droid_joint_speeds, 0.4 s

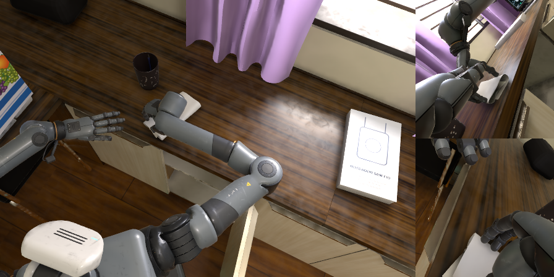R joints 30 82 -35 122 72 -59 20, 542 -268 800, -10 -6 -99, 88 46 -11, 73, tips 16 2 123, 28 92 125, 6 91 124, -17 92 121. L joints 65 52 -65 104 120 -33 -59, 549 -66 817, 17 -45 -87, 12 89 -44, 28, tips 58 -103 74, 33 -142 96, 6 -153 101, -22 -144 97. Torso joints 492. Camera -48 -201 1883, 39 -19 -90, -33 -94 5

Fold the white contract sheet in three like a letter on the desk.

[0.31, -0.25, -0.19, -0.23, 0.07, -0.44, -0.06, 0.25, 0.000, 0.000, 0.000, 0.000, -0.003, 0.000, 0.000, 0.000, 0.000, 0.000, 0.000, 0.000, 0.00, 0.00, 0.00, 0.00, 0.00, 0.00, 0.00, 0.71, 0.000, 0.000, 0.000, 0.000, 0.000, 0.000, 0.000, 0.000, 0.000, 0.000, 0.000, 0.000, 0.000]
